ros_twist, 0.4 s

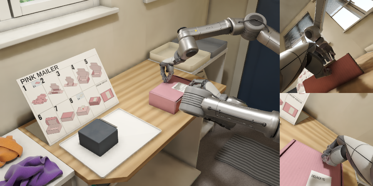R 763 -36 891, -1 1 -100, 98 -17 -2, 0, tips 18 46 134, 26 54 135, 6 53 134, -11 47 60. L 614 -38 880, 90 -4 -44, -44 0 -90, 24, tips 15 -28 134, 25 -69 134, 6 -67 133, -11 -44 71. Base. Camera 169 1100 1591, 48 -71 -52, -83 -56 0

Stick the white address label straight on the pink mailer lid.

right_twist: {linear: {x: 0.000, y: 0.000, z: 0.000}, angular: {x: 0.00, y: 0.00, z: 0.00}}
right_gripper: {position: 0.000}
right_thumb: {thumb_x: 0.000, thumb_y: 0.000, thumb_z: 0.000}
right_index: {index_x: 0.000, index_y: 0.000, index_z: 0.000}
right_middle: {middle_x: 0.000, middle_y: 0.000, middle_z: 0.000}
right_ring: {ring_x: 0.000, ring_y: 0.000, ring_z: 0.000}
left_twist: {linear: {x: 0.000, y: 0.002, z: 0.016}, angular: {x: 0.03, y: 0.00, z: 0.02}}
left_gripper: {position: 0.029}
left_thumb: {thumb_x: 0.000, thumb_y: 0.000, thumb_z: 0.000}
left_index: {index_x: 0.000, index_y: -0.005, index_z: 0.003}
left_middle: {middle_x: 0.003, middle_y: -0.012, middle_z: 0.003}
left_ring: {ring_x: 0.000, ring_y: 0.000, ring_z: 0.000}
cmd_vel: {linear: {x: 0.000, y: 0.000}, angular: {z: 0.000}}
